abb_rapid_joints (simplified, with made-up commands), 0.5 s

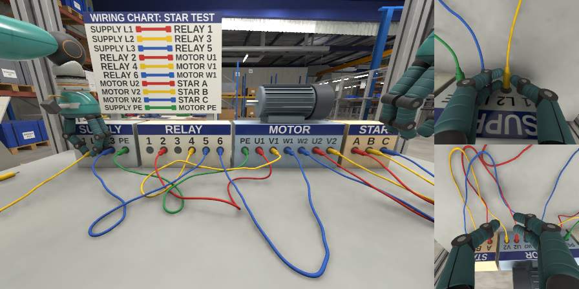R joints 82 92 -53 122 93 -84 -37, 441 -311 148, 23 0 -97, 1 100 0, 22, tips 0 -20 146, 12 19 147, -12 19 147. L joints 87 63 -62 69 87 -89 -65, 599 341 64, 4 0 -100, 0 100 0, 11, tips 0 14 145, 12 -14 147, -12 -14 147. Torso joints 451. Base. Head 0 15. Camera 199 0 183, 97 0 -26, 0 -100 0
T_ROB_R: MoveAbsJ [82.5,92.3,-53.4,122.4,93.1,-84.1,-37.2], v10, fine, tool0;
T_ROB_R: g_MoveTo 21.9;
T_ROB_R: Set_thumb [0.0,-20.1,145.5];
T_ROB_R: Set_index [11.5,19.1,146.7];
T_ROB_R: Set_middle [-11.5,18.8,146.6];
T_ROB_L: MoveAbsJ [86.7,62.8,-62.1,68.9,86.9,-89.4,-65.1], v10, fine, tool0;
T_ROB_L: g_MoveTo 11.0;
T_ROB_L: Set_thumb [0.0,14.4,145.1];
T_ROB_L: Set_index [11.5,-13.6,146.7];
T_ROB_L: Set_middle [-11.5,-13.7,146.5];
Set_torso [451.3];
Set_base [0.0,0.0,0.0];
Set_head [0.0,14.8];

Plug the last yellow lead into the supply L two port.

T_ROB_R: MoveAbsJ [82.4,92.3,-53.4,122.3,93.1,-84.1,-37.3], v10, fine, tool0;
T_ROB_R: g_MoveTo 22.3;
T_ROB_R: Set_thumb [0.0,-20.8,145.2];
T_ROB_R: Set_index [11.5,18.7,146.8];
T_ROB_R: Set_middle [-11.5,18.9,146.5];
T_ROB_L: MoveAbsJ [83.3,67.3,-60.9,77.9,84.9,-83.9,-63.1], v80, fine, tool0;
T_ROB_L: g_MoveTo 14.0;
T_ROB_L: Set_thumb [0.0,15.9,145.1];
T_ROB_L: Set_index [11.5,-15.3,146.6];
T_ROB_L: Set_middle [-11.5,-15.4,146.5];
